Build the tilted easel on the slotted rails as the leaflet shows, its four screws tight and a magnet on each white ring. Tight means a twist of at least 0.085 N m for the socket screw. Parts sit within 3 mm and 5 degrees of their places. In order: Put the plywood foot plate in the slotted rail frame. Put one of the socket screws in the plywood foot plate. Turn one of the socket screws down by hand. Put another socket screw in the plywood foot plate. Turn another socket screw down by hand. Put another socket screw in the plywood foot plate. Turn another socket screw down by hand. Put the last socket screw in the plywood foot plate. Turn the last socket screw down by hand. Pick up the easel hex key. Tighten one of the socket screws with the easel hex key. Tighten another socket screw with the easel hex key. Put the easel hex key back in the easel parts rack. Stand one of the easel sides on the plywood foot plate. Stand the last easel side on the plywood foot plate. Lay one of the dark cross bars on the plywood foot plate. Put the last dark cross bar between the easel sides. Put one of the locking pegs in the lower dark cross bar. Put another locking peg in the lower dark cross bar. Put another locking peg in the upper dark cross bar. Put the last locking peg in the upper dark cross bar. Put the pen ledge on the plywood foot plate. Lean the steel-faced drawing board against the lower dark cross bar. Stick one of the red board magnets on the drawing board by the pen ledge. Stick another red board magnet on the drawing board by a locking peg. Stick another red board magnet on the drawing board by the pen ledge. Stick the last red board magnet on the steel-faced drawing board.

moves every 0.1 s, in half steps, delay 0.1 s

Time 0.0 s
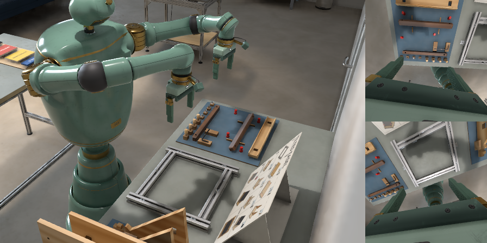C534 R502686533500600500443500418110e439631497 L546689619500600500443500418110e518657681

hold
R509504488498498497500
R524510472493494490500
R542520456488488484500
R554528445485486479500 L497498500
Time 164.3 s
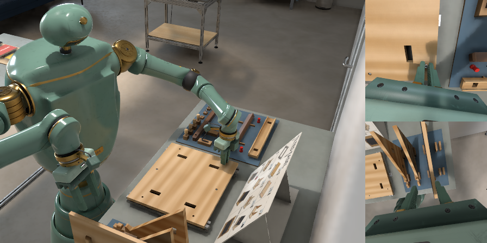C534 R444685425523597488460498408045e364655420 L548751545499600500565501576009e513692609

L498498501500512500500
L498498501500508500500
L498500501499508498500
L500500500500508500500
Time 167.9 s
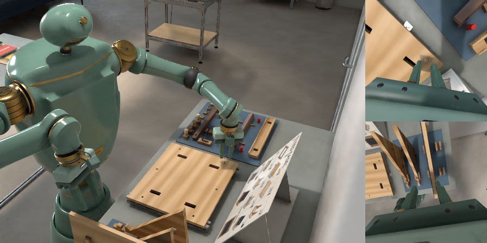C534 R444685425523597488460498408045e364655420 L548743545499600499599501510023e514690609

hold
L496496515500482500500
L492492533500462500500
L493490550500446500500
L491490559500434500500
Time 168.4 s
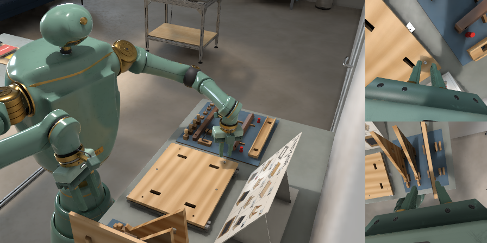C534 R444685425523597488460498408045e364655420 L547743548499600499597501524023e513688613

L489490563501428502500
L489490563501428502500
L489492563501426502500
L492492563501426502500
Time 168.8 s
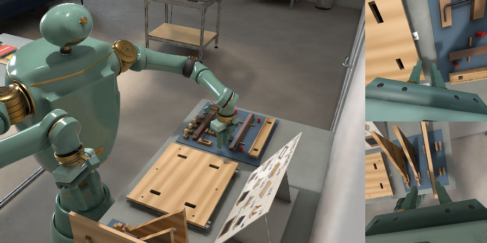C534 R444685425523597488460498408045e364655420 L546741561500600499574501568023e511683625

L492490563501428502500
L492490566503428500500
L490490564502428499500
L490494564500428500500
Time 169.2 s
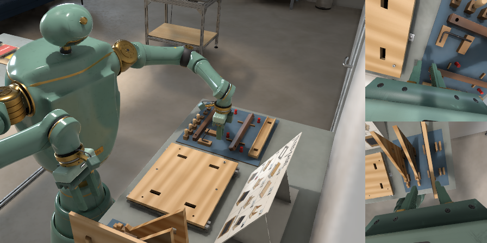C534 R444685425523597488460498408045e364655420 L544739574500600500528500596023e507675636

L490496564500428500500
L489498563501428502500
L489498563500428500500
L489498563500428500500
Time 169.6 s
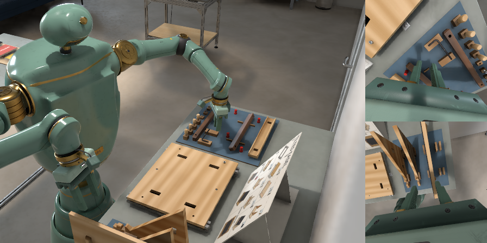C534 R444685425523597488460498408045e364655420 L542738588500600500474500597023e501666645

L490498564500428500500
L492496563498428501500
L491498562498428501500
L491500562500428500500
